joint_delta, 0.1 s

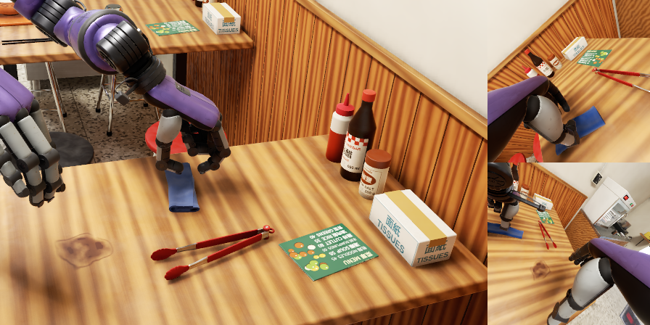R joints 65 24 -63 110 33 -99 66, 759 -86 217, 0 0 -100, 100 0 0, 168, tips 26 -18 216, 37 182 218, 7 183 219, -22 184 213, -49 181 180. L joints 52 19 -46 79 11 -90 67, 940 294 60, 0 0 -100, -84 -54 0, 14, tips 29 -54 196, 30 -112 198, 11 -76 129, -18 -70 116, -37 -68 104. Torso joints 481. Camera 1494 -810 856, -30 80 -53, 91 40 8

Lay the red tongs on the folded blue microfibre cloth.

L519484491488504486502499t500500500i500501500m500500501r500500500l500500500
